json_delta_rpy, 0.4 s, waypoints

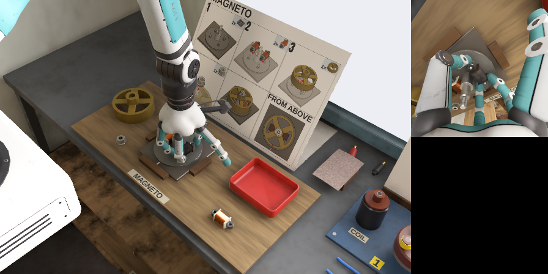R 515 89 41, 0 -1 -100, -100 0 0, 40, tips 0 -38 146, 106 -34 134, 13 19 146, -14 19 146, -106 -34 133. Camera 40 -462 817, 49 50 -71, 70 -71 -1

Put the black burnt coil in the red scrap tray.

{"arm": {"position": {"x": -1.0, "y": 0.2, "z": 4.3}, "rotation": {"roll": 0.0, "pitch": 0.2, "yaw": 0.0}, "grip": 0.16, "thumb": {"thumb_x": 0.0, "thumb_y": 7.9, "thumb_z": -2.2}, "index": {"index_x": 0.2, "index_y": -0.7, "index_z": 0.4}, "middle": {"middle_x": -6.3, "middle_y": -4.3, "middle_z": -3.5}, "ring": {"ring_x": 3.5, "ring_y": -1.4, "ring_z": -1.2}, "little": {"little_x": 0.3, "little_y": 0.2, "little_z": -0.2}}}
